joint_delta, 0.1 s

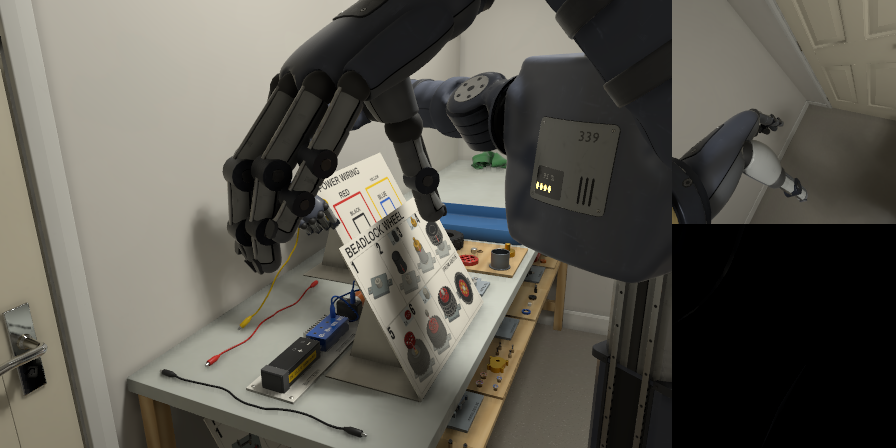R joints 52 92 -71 89 -70 111 90, 218 -552 221, -59 -31 -75, -26 95 -19, 2, tips 17 35 106, 18 57 108, 6 45 63, -10 42 56, -22 42 51. L joints 81 34 -33 96 53 -115 35, 575 236 502, 0 0 -100, -100 0 0, 96, tips 15 12 123, 21 -106 124, 4 -106 125, -13 -107 122, -28 -104 102. Torso joints 830. Camera 718 513 600, -42 -86 -31, -89 45 -4

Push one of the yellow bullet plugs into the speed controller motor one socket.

R489478494472567476574499t501507497i501493496m500499501r500500500l500500500 L500500500500500500500500
